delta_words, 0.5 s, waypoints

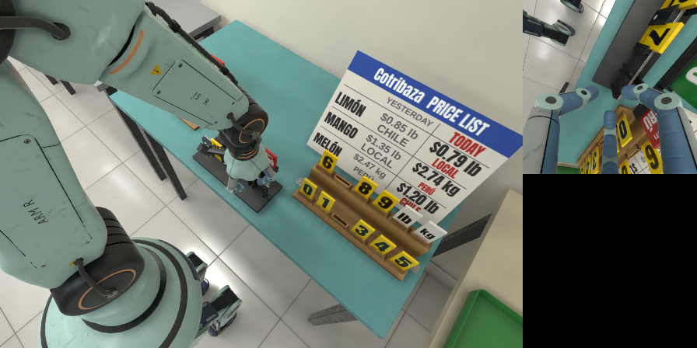R -17 588 323, 6 99 9, 67 -10 74, 34, tips 0 -25 146, 22 12 146, -22 13 147. Base. Camera 1561, 2 87 50, 100 -2 0

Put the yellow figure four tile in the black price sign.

R right 177 up 2 near 98 tipnear 4 tipleft 3 open 1t500499500i500499500m500500500
